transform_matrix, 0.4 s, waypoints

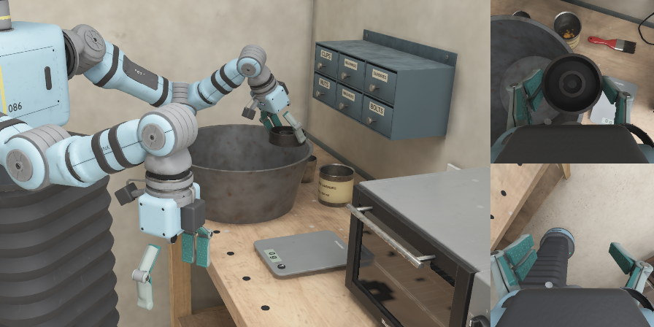R 553 -211 246, 0 0 -100, 0 -100 0, 120. L 427 531 249, 25 45 -86, 88 -47 1, 95. Camera 963 -824 702, -41 84 -35, 90 44 1
right matrix: 1.000 0.001 -0.003 0.553 0.001 -1.000 -0.001 -0.211 -0.003 0.001 -1.000 0.246; gripper: 0.120
left matrix: 0.395 0.885 0.247 0.427 0.760 -0.466 0.453 0.531 0.516 0.009 -0.857 0.249; gripper: 0.095

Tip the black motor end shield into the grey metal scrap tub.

right matrix: 1.000 0.001 -0.002 0.553 0.001 -1.000 -0.001 -0.212 -0.002 0.001 -1.000 0.246
left matrix: 0.328 0.926 0.187 0.372 0.810 -0.377 0.449 0.563 0.486 0.004 -0.874 0.221; gripper: 0.085
